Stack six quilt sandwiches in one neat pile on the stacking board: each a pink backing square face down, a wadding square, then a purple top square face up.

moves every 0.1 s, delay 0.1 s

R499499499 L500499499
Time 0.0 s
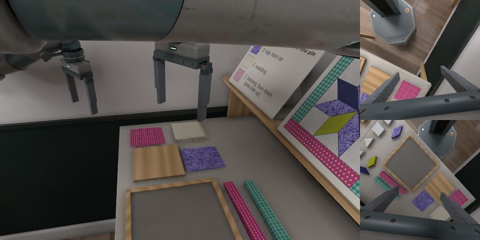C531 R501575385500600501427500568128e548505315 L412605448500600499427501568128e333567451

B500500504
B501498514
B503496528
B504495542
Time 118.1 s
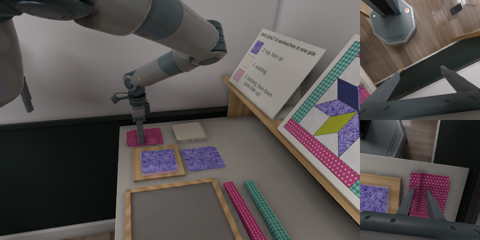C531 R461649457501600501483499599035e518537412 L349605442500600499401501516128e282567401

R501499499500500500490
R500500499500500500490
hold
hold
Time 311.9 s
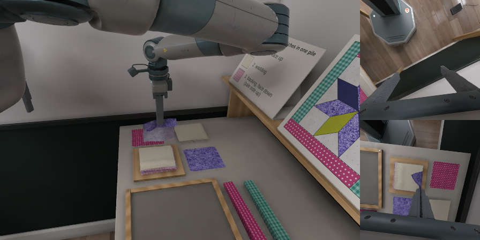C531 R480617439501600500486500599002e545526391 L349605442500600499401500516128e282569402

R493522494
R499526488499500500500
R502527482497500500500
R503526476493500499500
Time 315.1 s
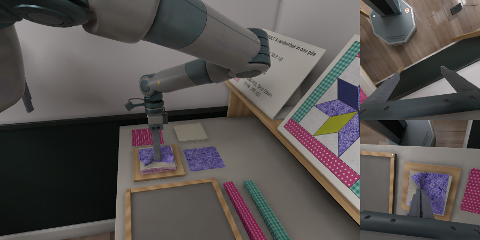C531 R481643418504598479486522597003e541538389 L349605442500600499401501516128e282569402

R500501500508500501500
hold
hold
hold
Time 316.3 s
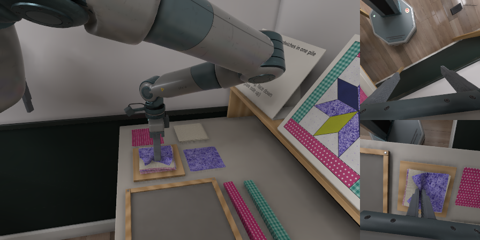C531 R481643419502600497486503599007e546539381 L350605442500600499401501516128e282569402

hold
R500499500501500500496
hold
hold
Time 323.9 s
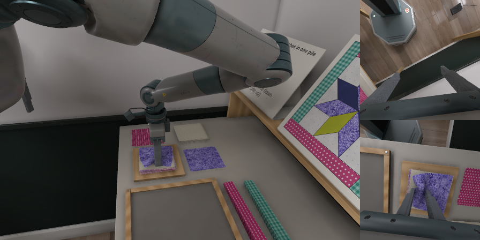C531 R481644417501600501486500599034e548539379 L350605442500600499401501516128e282569402

hold
R500501498500499500503
R500501497500499500506
R501500497500498500500
R501500497500498500504
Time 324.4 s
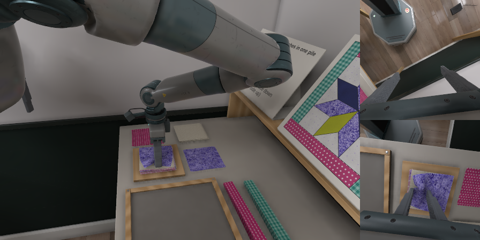C531 R481644416501600501485499599040e548539378 L350605442500600499401501516128e282569402

R501500497500498500500
R500500497500498500500
hold
hold
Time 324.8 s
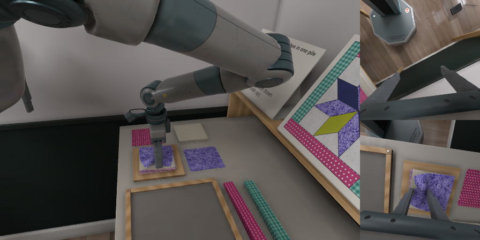C531 R482644416501600501483499599044e548539378 L349605442500600499401501516128e282569402

hold
R500494499500500500505
R500489499500499500504
R500486499
R500486500500497500506
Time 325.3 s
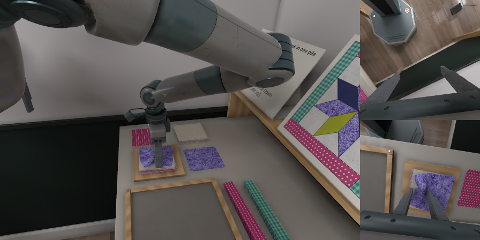C531 R482643415501600501482499598044e549538378 L350605442500600499401501516128e282569402

R499488500500493500500
R498489501500488500503
R497490501500483500500
R496492501500480500500
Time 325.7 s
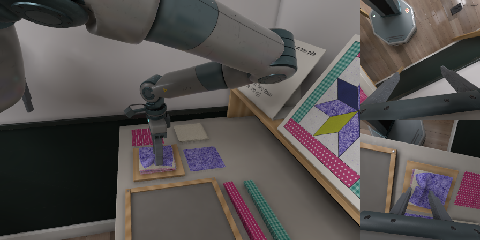C531 R481639416501600501474499597052e549536378 L350605442500600499401501516128e282569402

R496494501500478500500
R496495501500477500503
R497497501500478500500
R498498501500479499500
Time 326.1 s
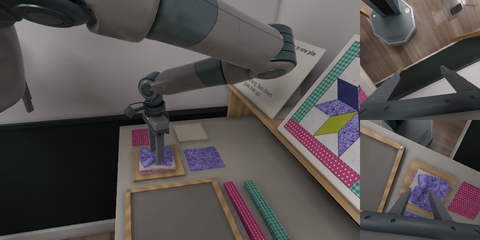C531 R480637416500600501452499588055e549534380 L350605442500600499401501516128e282569402

R498500501500479499500
R498500501500480500500e497494510
R498500501500480500500
R499500501500481500505
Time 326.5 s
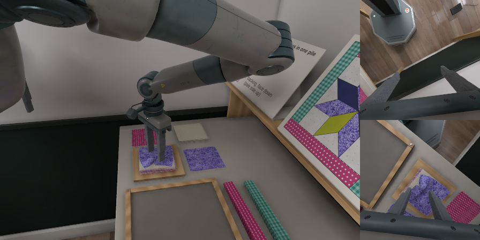C531 R480638417500600501434500575055e548532383 L350605442500600499401501516128e282569402

R499500501500482500500
R499501500500483500500
R499502501500484500500
R499502500500485500500
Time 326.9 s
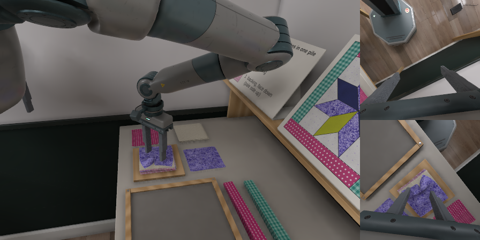C531 R480638417500600501420499560060e548531385 L350605442500600499401501516128e282569402

R499502500500486500500
R499502500500488500503
R500501500500492500500
R500500500500495500495
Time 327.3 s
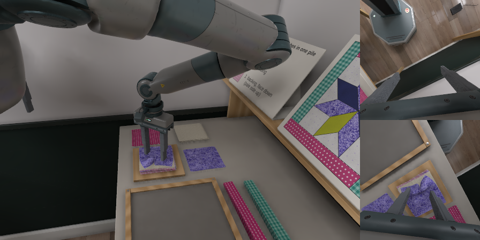C531 R479639418500600501412500548063e547531386 L350605442500600499401501516128e282569402

hold
hold
hold
hold
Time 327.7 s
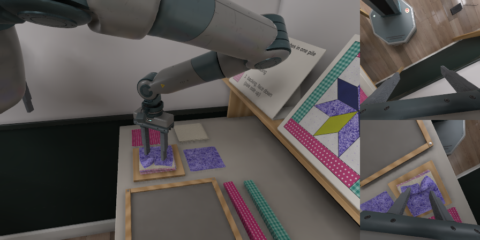C531 R480639418500600501411500545058e547531386 L350605442500600499401501516128e282569402

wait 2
R498500500500507500500
R496501501500513500500
R494503501500516500500
R494505502500516500500
R496509501500512500500
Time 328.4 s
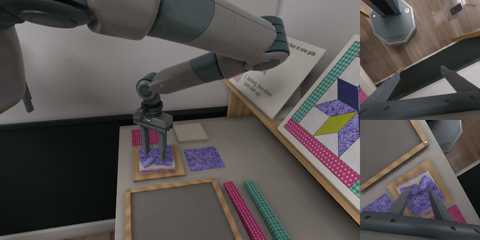C531 R478640418500600501417500556058e546533386 L350605442500600499401501516128e282569402

R498511501
R499509500
R499505499
hold
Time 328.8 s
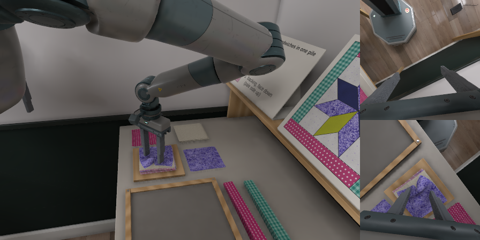C531 R478643419500600500422500562058e545535386 L350605442500600499401501516128e282569402

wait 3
R500500500
R501500500
R502500500
hold
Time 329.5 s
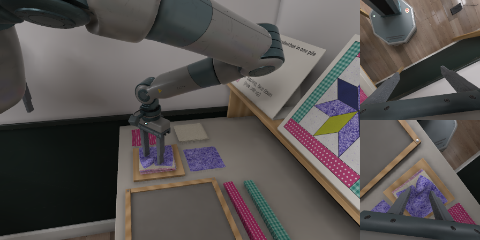C531 R477643419500600501422500562058e545535386 L350605442500600499401501516128e282569402

R501500500
hold
R500501499
hold
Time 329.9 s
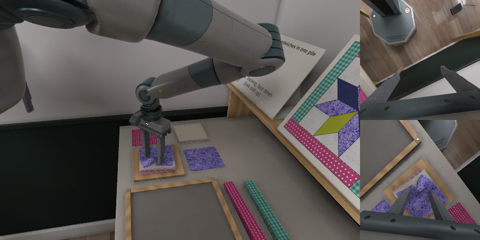C531 R478643419500600501422500562058e545535386 L350605442500600499401501516128e282569402

hold
R500500499
R500500499
hold
R500500499
R500501499
hold
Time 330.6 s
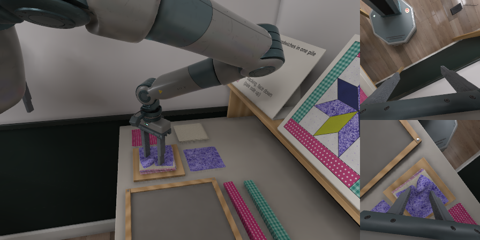C531 R478644419500600501422500562058e545536386 L350605442500600499401501516128e282569402

R500501499
hold
R500501499
R500499499
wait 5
R501500499500500499504
hold
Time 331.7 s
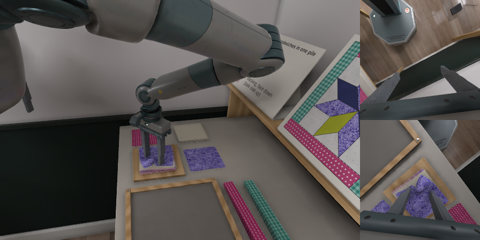C531 R478644419500600501422500562061e545536386 L350605442500600499401501516128e282569402

R502500498
R502500498500500500503
R502500497
R502500497500500500503
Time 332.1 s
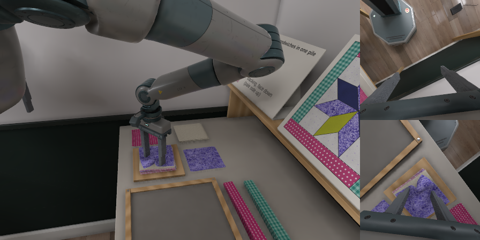C531 R478644419501600501422500562065e545536386 L349605442500600499401501516128e282569402

R502500497
R502500497
hold
hold
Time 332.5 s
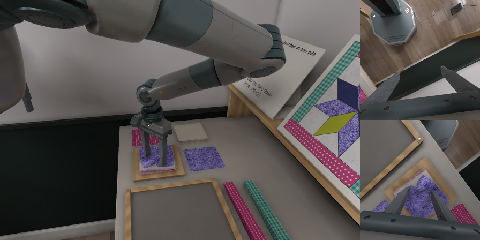C531 R479644418501600501422500562068e546536385 L349605442500600499401501516128e282569402

hold
R500500499500500500505
hold
R500500499500500500496
